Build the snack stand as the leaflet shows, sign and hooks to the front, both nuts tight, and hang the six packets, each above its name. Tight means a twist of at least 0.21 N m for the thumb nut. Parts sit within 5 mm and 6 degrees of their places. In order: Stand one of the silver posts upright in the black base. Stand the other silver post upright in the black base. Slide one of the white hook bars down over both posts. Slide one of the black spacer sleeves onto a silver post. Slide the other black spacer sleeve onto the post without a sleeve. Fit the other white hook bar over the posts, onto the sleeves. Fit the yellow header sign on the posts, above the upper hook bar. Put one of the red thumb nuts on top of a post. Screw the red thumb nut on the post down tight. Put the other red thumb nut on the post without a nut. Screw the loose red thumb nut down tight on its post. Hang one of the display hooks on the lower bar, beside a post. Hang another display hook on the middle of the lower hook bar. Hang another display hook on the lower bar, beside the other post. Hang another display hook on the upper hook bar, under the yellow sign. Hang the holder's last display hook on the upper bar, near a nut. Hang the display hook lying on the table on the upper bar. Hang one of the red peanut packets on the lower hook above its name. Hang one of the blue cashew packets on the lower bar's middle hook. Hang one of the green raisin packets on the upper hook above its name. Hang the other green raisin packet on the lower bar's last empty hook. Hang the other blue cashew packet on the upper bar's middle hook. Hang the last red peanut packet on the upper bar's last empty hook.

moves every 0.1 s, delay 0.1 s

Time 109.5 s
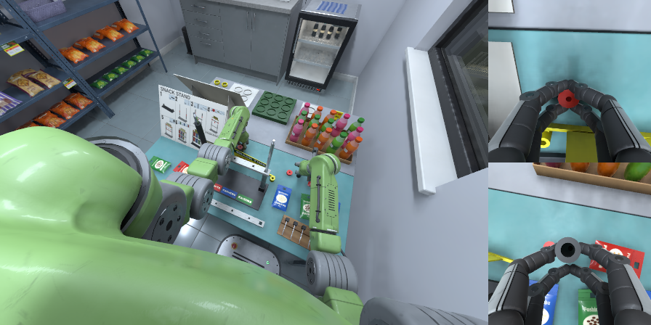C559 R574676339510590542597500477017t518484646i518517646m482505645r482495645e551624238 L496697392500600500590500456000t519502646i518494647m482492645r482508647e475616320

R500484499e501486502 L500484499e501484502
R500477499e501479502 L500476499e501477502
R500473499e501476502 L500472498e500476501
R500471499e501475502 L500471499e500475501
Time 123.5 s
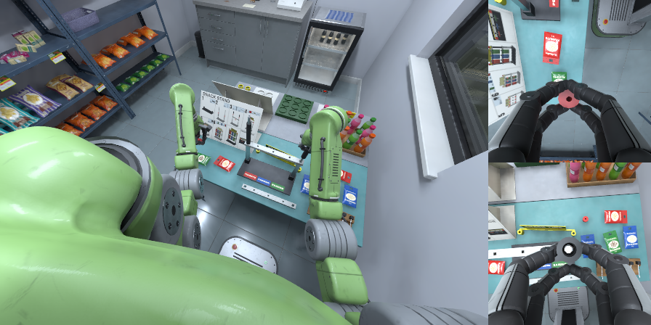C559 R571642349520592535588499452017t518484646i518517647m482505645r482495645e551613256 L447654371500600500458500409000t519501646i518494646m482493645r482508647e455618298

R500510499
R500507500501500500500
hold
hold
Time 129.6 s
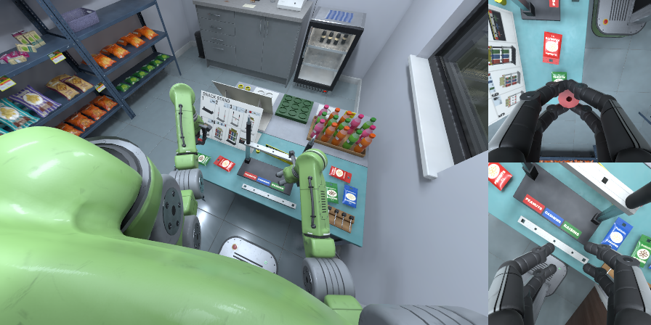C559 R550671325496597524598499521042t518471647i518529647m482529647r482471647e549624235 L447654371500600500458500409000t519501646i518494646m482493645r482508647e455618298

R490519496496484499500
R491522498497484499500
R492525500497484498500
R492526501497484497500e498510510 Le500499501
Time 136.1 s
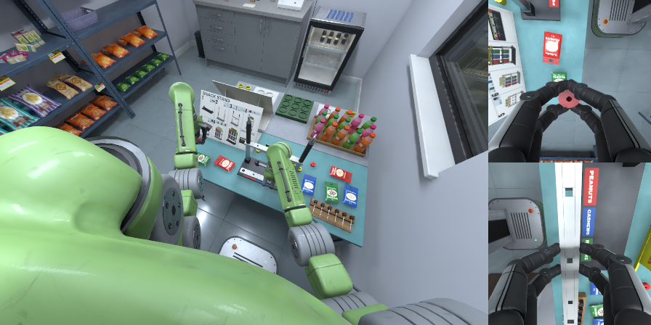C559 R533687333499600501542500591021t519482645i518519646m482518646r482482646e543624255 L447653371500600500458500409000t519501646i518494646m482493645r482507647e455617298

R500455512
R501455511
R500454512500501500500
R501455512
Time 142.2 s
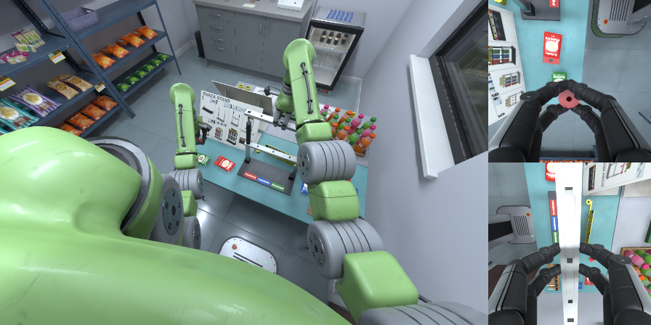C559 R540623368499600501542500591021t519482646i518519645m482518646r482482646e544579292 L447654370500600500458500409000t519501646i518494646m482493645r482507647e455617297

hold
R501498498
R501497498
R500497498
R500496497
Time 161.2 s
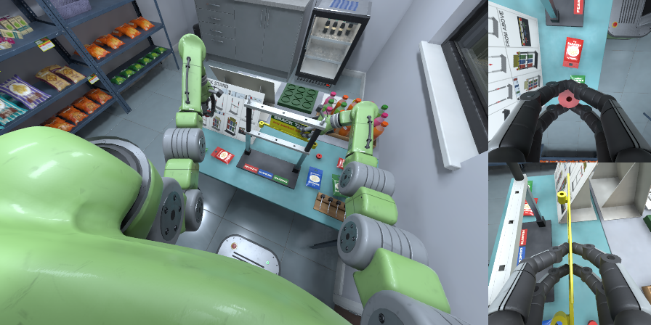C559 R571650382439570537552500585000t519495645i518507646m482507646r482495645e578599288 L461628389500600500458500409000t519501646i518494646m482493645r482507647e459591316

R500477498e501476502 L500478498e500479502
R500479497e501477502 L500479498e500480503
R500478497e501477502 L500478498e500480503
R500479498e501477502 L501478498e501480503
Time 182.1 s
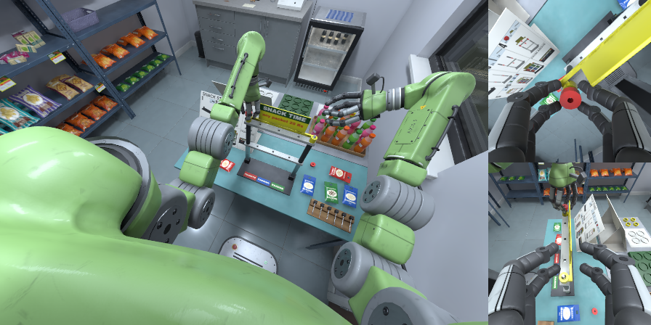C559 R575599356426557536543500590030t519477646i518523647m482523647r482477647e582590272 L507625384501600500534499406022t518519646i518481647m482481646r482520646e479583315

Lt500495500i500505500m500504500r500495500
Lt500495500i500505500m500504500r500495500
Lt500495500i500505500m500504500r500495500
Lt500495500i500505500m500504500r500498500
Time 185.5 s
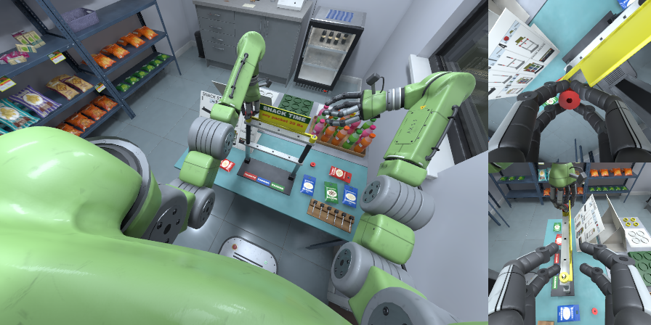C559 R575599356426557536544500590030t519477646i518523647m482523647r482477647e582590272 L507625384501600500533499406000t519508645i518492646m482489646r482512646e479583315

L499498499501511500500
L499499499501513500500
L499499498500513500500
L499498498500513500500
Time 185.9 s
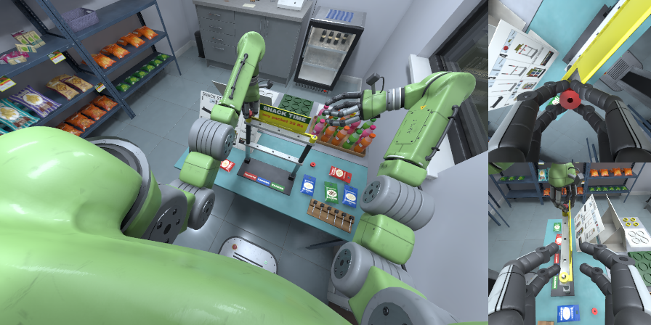C559 R575599356426557536544500590030t519477646i518523647m482523647r482477647e582590272 L507625384501600500518500402000t519507645i518492646m482491646r482511646e479584314

L500498498500513500500
L500498499500513500500
L500498499500512500500
L499498498500510500500
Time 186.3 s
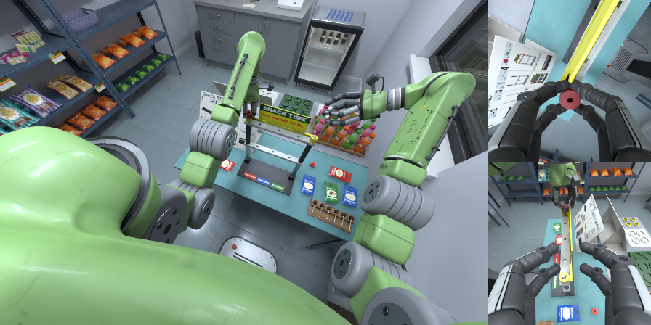C559 R575600356426557536544500590030t519477646i518523647m482523647r482477647e582590272 L507625384501600500499500400000t520507645i518492646m482491646r482511646e479584315

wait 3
Li500507497m500506497
Lt499500500i500502499m500501499r500496499
Lt499505501i500496500m500496500r500501500
Lt499507501i500494501m500495501r500503501
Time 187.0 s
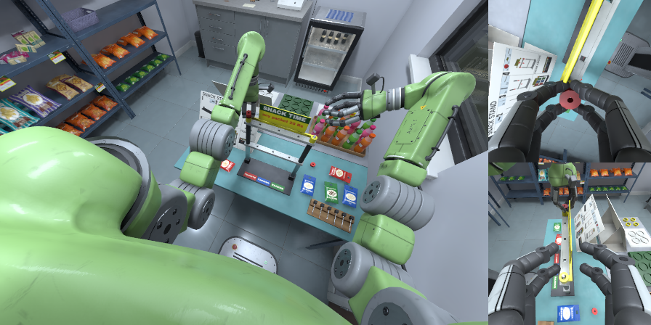C559 R575599356426557536544500590030t519477646i518523647m482523647r482477647e582590272 L507625384500600500493500400000t519508645i518492646m482491646r482511646e479585315

Lt499507501i500494501m500495501r500503500
Lt499505501i500495501m500496501r500503500
Lt500501500i500496500m500497501r500503500
Lt500499500r500501500
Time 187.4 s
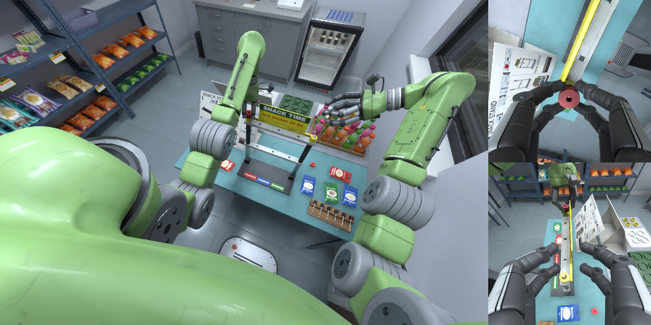C559 R575600356426557536544500590030t519477646i518523647m482523647r482477647e582590272 L507625384500600500493500400013t518515647i518486647m482486646r482514646e479584315

Li500499500m500501500
Li500501500m500501500r500499500
Li500502500
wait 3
L500500499500480500500t500505500i500495500m500495500r500505500
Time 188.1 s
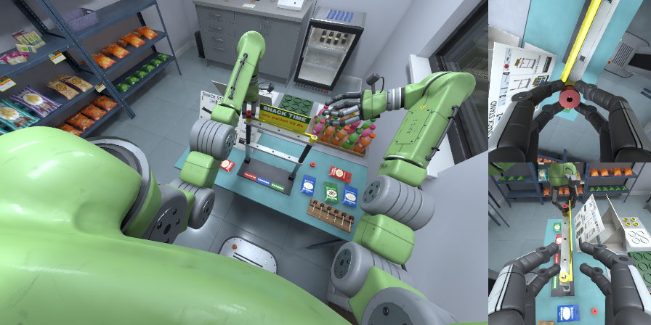C559 R575599356426557536544500590030t519477646i518523647m482523647r482477647e582590272 L507625384500600500493500400013t518514647i518485647m482485647r482515647e479585315

L500500499500460500500
L499499499500452500500e500495501
Re501499502 L499499498500455500500e501503502
Re501497502 L499499498500471500500e501505502
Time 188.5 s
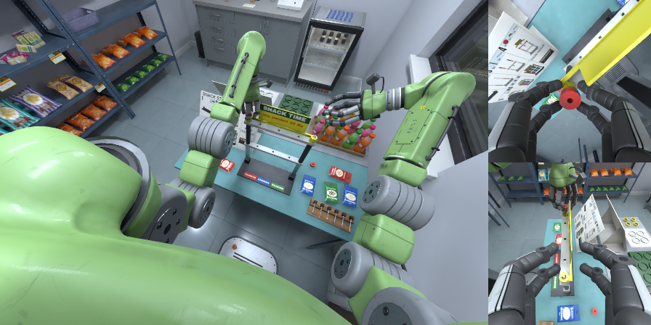C559 R575599356426557536544500590030t519477646i518523647m482523647r482477647e582589272 L507625384501600500538499407022t518519647i518481647m482481647r482519647e479582315

hold
hold
hold
Lt500495500i500505500m500506500r500495500
hold
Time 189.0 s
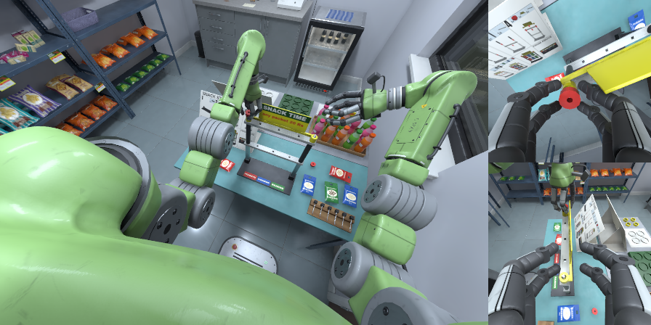C559 R575599356426557536543500590030t519477646i518523647m482523647r482477647e582589272 L507624384501600500560499420023t518519647i518480647m482481647r482520647e479583315

Lt500495500i500505500m500506500r500495500
Lt500495500i500505500m500506500r500495500
Lt500495500i500505500m500506499r500495500
Lt500495500i500505500m500507499r500495500
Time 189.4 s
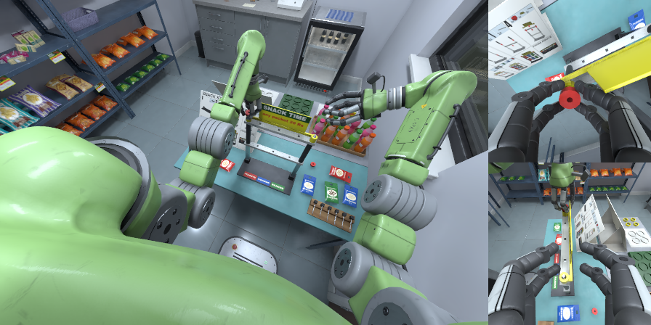C559 R575599356426557536543500590030t519477646i518523647m482523647r482477647e582589272 L507624384501600500560499420011t518513647i518486647m482486647r482514647e479583315

Lt500494500i500506500m500507499r500494500
Lt500494499i500506499m500507499r500494499
Lt500494499i500507499m500507499r500493499
Lt500495498i500507497m500508497r500493497
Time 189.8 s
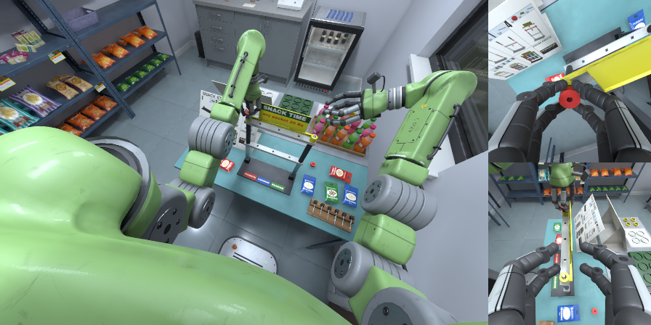C559 R575599356426557536543500590030t519477646i518523647m482523647r482477647e582589272 L507624384501600500560499420003t519509648i518490648m482490648r482511648e479583315

Lt500491496i500512495m500513494r500488495
Lt499487494i500518492m500519491r500482492
Lt499487494i500518492m500519491r500482492
L499499498500506500500
L499498498500517500500m500517492
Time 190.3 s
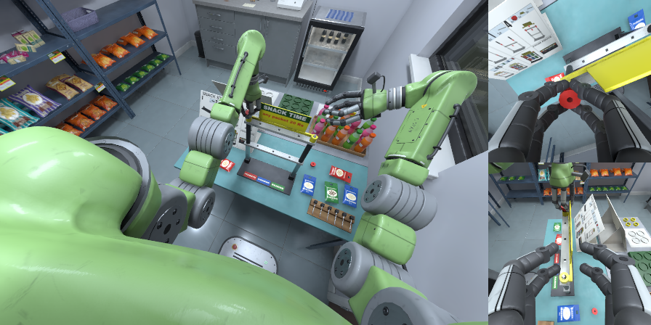C559 R575599356426557536543500590030t519477646i518523647m482523647r482477647e582589272 L507624384501600500559499419000t519506647i518492647m482493647r482508647e479583315

L500498499501526500500
L500499499501529500500
L500499498500529500500
L500499498500529500500
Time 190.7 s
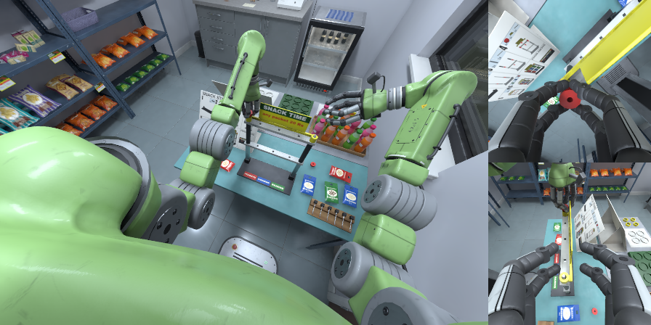C559 R575599356426557536544500590030t519477646i518523647m482523647r482477647e582589272 L507624384501600500526500403000t520506647i518492647m482493647r482508647e479584315

L499499499500529500500e501499503
L499499499500528500500e501498502
L499499499500528500500e501500503
L499499498500529500500e501500502
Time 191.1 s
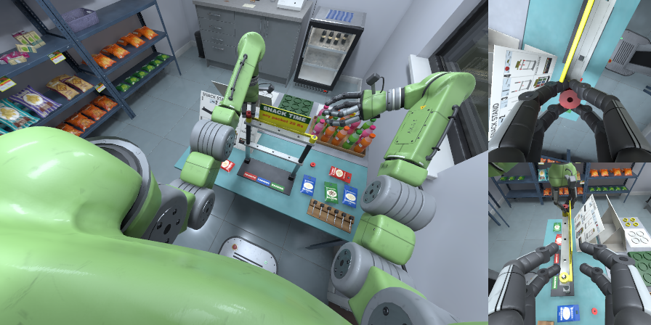C559 R575600356426557536544500590030t519477646i518523647m482523647r482477647e582589272 L507625384500600500484500401000t520506647i518492647m482493647r482508647e479586315

L499499499500529500500e501500502
L499499499500529500500e501499502
L499499499500522500500e501499502
L500499499500511500500
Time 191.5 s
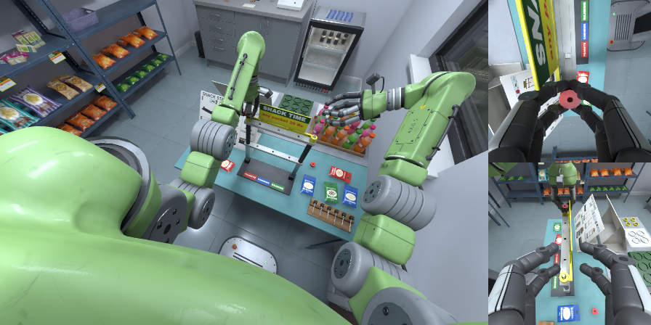C559 R575599356426557536544500590030t519477646i518523647m482523647r482477647e582589272 L507625384500600499445500416000t520506647i518492647m482493647r482508647e479586316

hold
hold
L499499498
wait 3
Lt499490495i500516492m500515492r500484492
Lt499495497i500510495m500509495r500490495
Lt499506499i500498498m500497498r500502498
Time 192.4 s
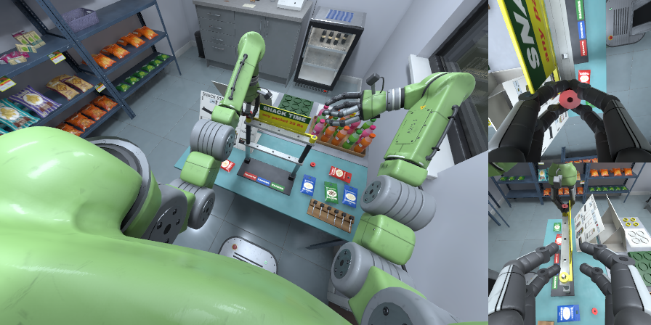C559 R575600356426557536544500590030t519477646i518523647m482523647r482477647e582589272 L507625384500600499441500419000t520506647i518492647m482493647r482508647e479585315

Lt499513500i500490500m500488500r500510500
Lt499513500i500488500m500487500r500511500
Lt499511501i500488501m500487501r500511501
Lt499505500i500494500m500494500r500506500
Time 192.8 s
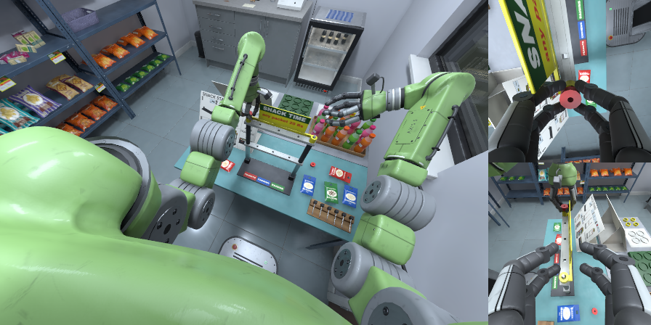C559 R575600356426557536544500590030t519477646i518523647m482523647r482477647e582589272 L507625384500600499441500419016t519517646i518485646m482485646r482515646e479585315

Lt499500500i500499500m500499500r500501500
Lt500498500
hold
Li500501500
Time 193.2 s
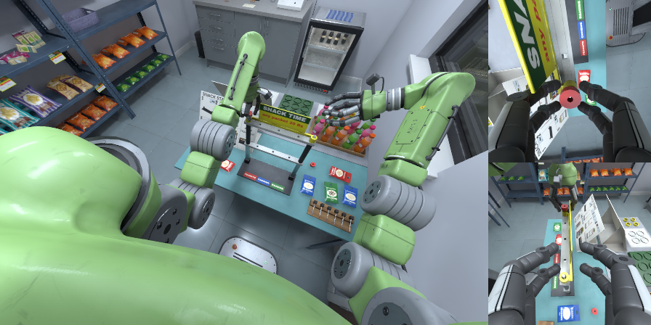C559 R575600356426557536544500590030t519477646i518523647m482523647r482477647e582589272 L507625384500600499441500419025t518520646i518480646m482480646r482520647e479585316

hold
L500499498500497500500
L500499498500482500500
L500499498500467500500
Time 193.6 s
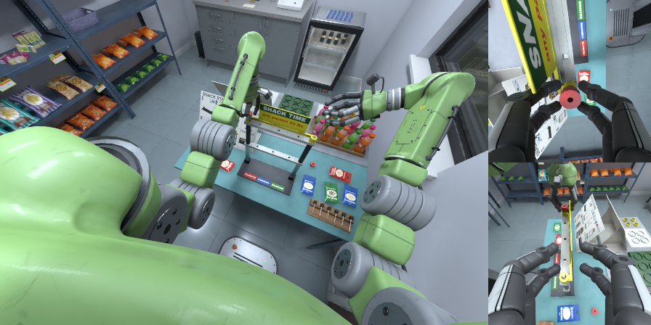C559 R575600356426557536544500590030t519477646i518523647m482523647r482477647e582589272 L507625384500600499445500416023t518519646i518480646m482480646r482520647e479585315

L500499499500459500500e500494500
L499499499501457500500e500498501
L498499499500456500500e500501502
L499499498500456500500e500500502
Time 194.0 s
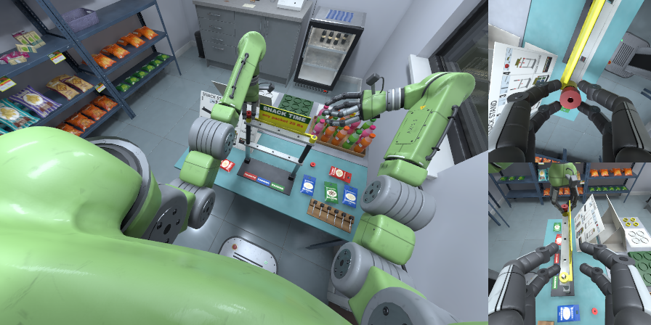C559 R575600356426557536544500590030t519477646i518523647m482523647r482477647e582589272 L507625384500600500501500400023t518519646i518480646m482480646r482520647e479583315

L499499499500457500500e501500502
L499500499500460500500e501500502
L499500499500474500500e501500502
L499499498
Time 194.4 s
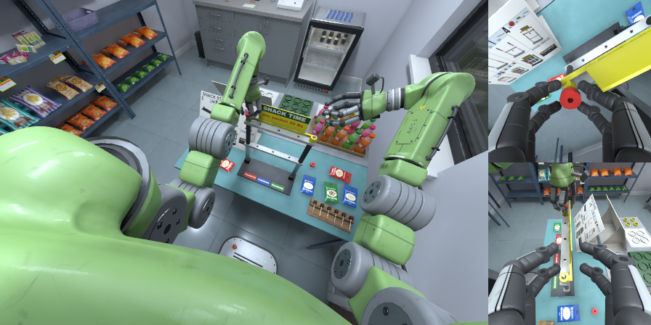C559 R575600356426557536544500590030t519477646i518523647m482523647r482477647e582589272 L507625384500600500557500418023t518519646i518480646m482480646r482520647e479583315

hold
hold
Lt500498500i500502500m500502500r500497500
Lt500495500i500505500m500504500r500495500
Lm500504500r500495500
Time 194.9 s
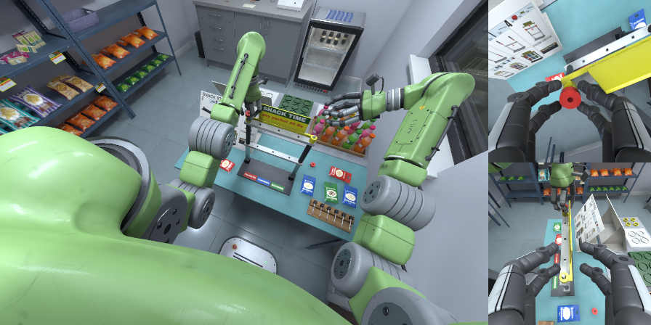C559 R575600356426557536544500590030t519477646i518523647m482523647r482477647e582589272 L507625384500600500560500420021t518518646i518481646m482481646r482519647e479583315

Lt500495500i500505500m500504500r500495500
Lt500495500i500505500m500504500r500495500
Lt500495500i500505500m500504500r500495500
Lt500495500i500505500m500504500r500495500
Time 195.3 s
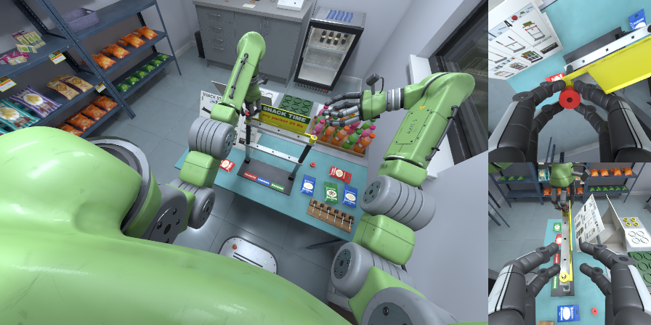C559 R575600356426557536544500590030t519477646i518523647m482523647r482477647e582589272 L507625384500600500560500420009t518512647i518487647m482486646r482513647e479583315

Lt500501500i500501500m500505500r500499500
Lt500497498i500506497m500505498r500494497
Lt500492497i500511495m500510496r500489495
Lt500491497r500488495
hold
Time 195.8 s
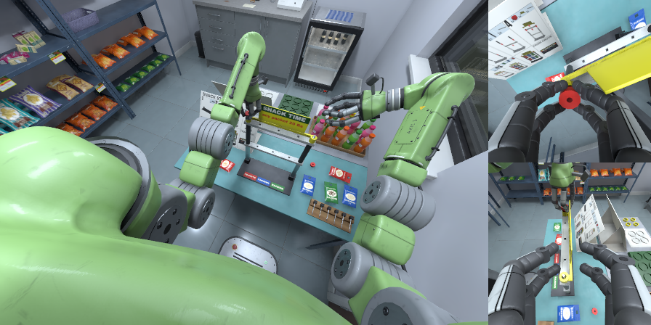C559 R575600356426557536544500590030t519477646i518523647m482523647r482477647e582589272 L507625384500600500560500420005t519510646i518490646m482488646r482511646e479583315

Lt500494497
Lm500509496
hold
hold
hold
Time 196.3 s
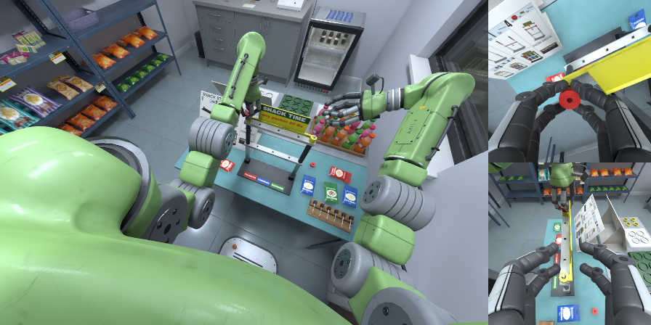C559 R575600356426557536544500590030t519477646i518523647m482523647r482477647e581589272 L507625384500600500560500420001t519508645i518490646m482489646r482511646e479583315

hold
L499498498501511500500
L499499498501523500500
L499499498500529500500
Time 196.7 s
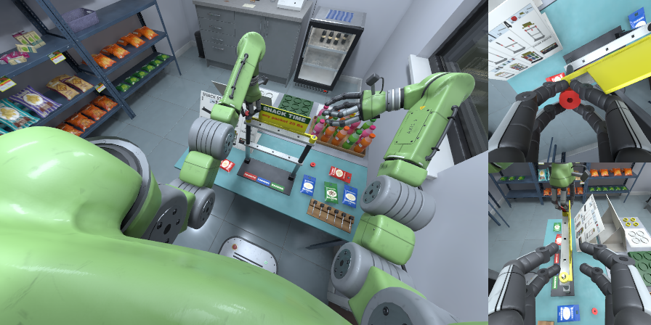C559 R575600356426557536544500590030t519477646i518523647m482523647r482477647e581589272 L507625384500600500555500417001t519507645i518491646m482489646r482511646e479584315

L499499498500529500500
L499499499500529500500
L499499499500529500500
L499499498500529500500
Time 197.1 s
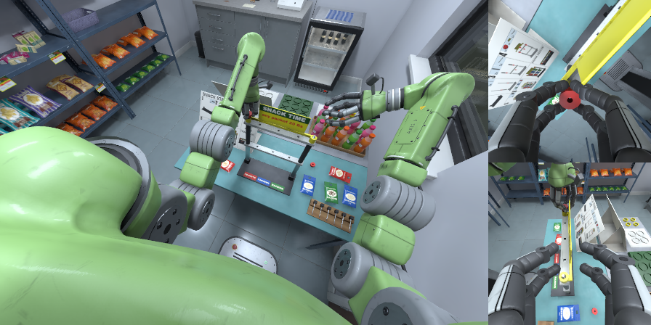C559 R575600356426557536544500590030t519477646i518523647m482523647r482477647e581589272 L506626384500600500516500401000t519507645i518491646m482489646r482511646e479586315

Re501500502 L499499498500529500500e500499502
L499499499500529500500e501498503
L500499499500529500500e501499503
L500499499500529500500e501500503
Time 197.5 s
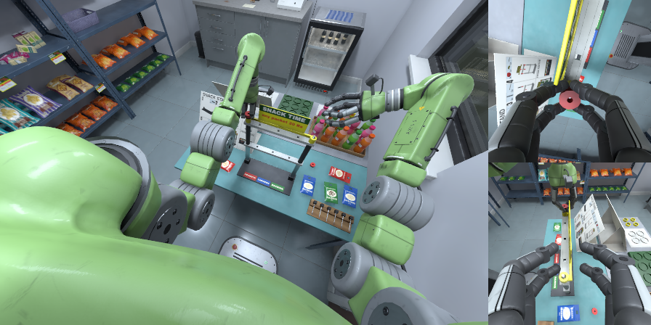C559 R575600356426557536544499590030t519477646i518523647m482523647r482477647e582590272 L506626384500600500474500404000t519507645i518491646m482489646r482511646e479586315

Re501500502 L499499499500527500500e501497503
L499499499500517500500e500498502
Le500499502
hold
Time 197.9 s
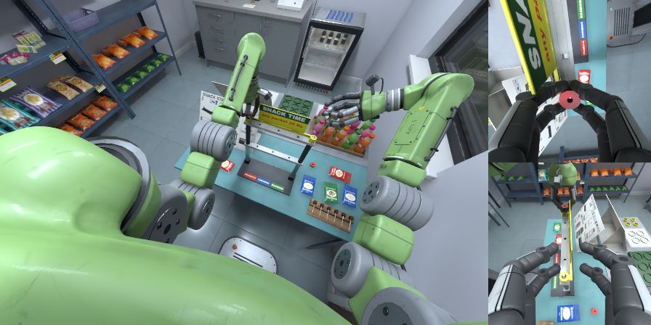C559 R575600356426557536544499590030t519477646i518523647m482523647r482477647e582590272 L506626385500600500442500419000t519507645i518491646m482489646r482511646e479586315

hold
Lt499498499i500507497m500507497r500491496
Lt499504500i500500499m500501499r500498498
Lt499510501i500492500m500494500r500506499
Lt499511502i500490501m500492501r500508500
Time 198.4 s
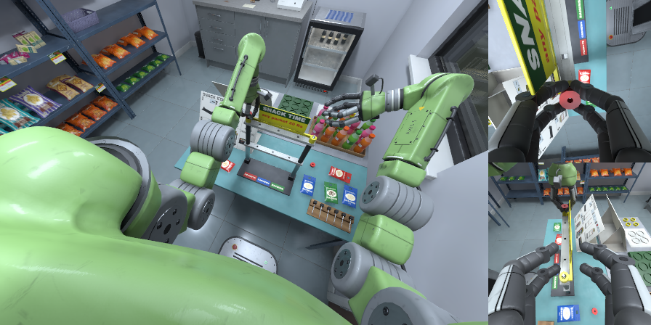C559 R575600356426557536544500590030t519477646i518523647m482523647r482477647e582590272 L507626385500600500441500419003t519509645i518490645m482488646r482512646e479586315

Lt499510502i500489502m500492501r500508501
Li500495501m500496501r500505501
Lt500501500r500502500
hold
hold
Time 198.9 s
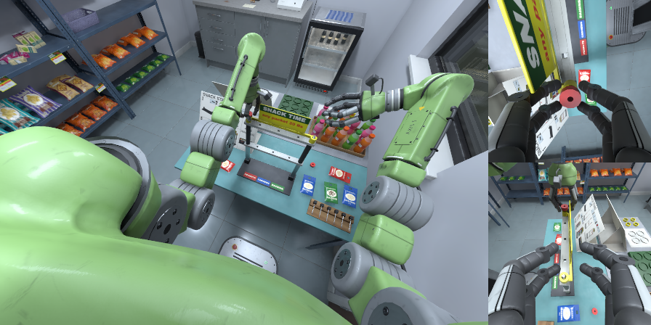C559 R575600356426557536544500590030t519477646i518523647m482523647r482477647e582590272 L507626385500600500441500419023t518520647i518480647m482480647r482520646e479586315

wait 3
L499499499500491500500
L499499498500474500500
L499499498500461500500
L500499497500457499500e500497500
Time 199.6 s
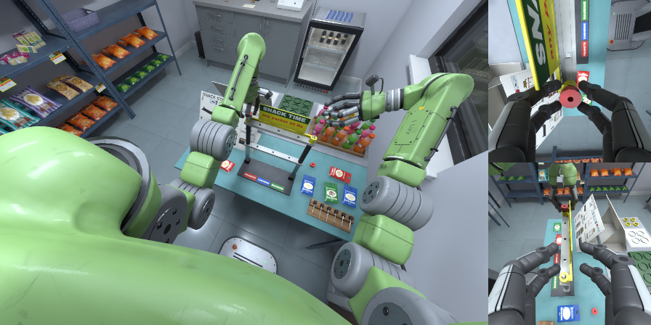C559 R575600356426557536544500590030t519477646i518523647m482523647r482477647e582590272 L506626384500600500456500410023t518520647i518480647m482480647r482520646e479585315

L500499498500456499500e501502502
L499499498500456500500e501501502
L499498499500456500500e501499502
L499499499500457500500e501500502
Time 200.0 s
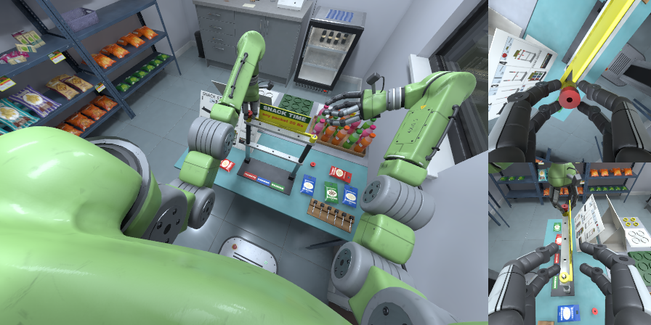C559 R575599356426557536544500590030t519477646i518523647m482523647r482477647e582590272 L507625384501600500518499402023t518520647i518480647m482480647r482520646e479583315

L499500499500466500500e501502502
L499500498500483500500
hold
L500499499
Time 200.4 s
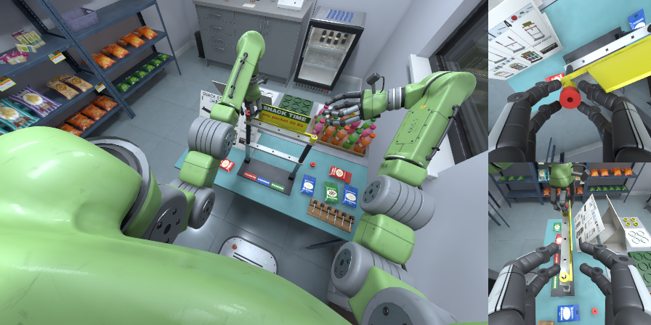C559 R575599356426557536544500590030t519477646i518523647m482523647r482477647e582589272 L507625384501600500560499420023t518520647i518480647m482480647r482520646e479583315

L500499499
hold
Lt500495500i500505500m500506500r500496501
hold
